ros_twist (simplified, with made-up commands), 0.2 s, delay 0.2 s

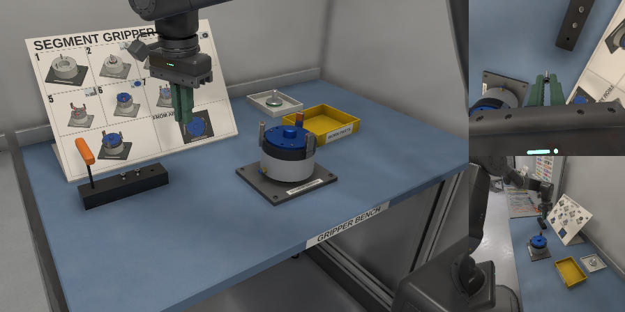R 574 292 151, 0 -1 -100, 92 39 0, 9. Base. Camera -38 579 459, 72 -48 -51, -55 -84 1

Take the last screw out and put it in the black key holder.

twist: {linear: {x: 0.054, y: 0.103, z: -0.135}, angular: {x: -0.03, y: 0.00, z: -0.73}}
gripper: {position: 0.000}
cmd_vel: {linear: {x: 0.000, y: 0.000}, angular: {z: 0.00}}
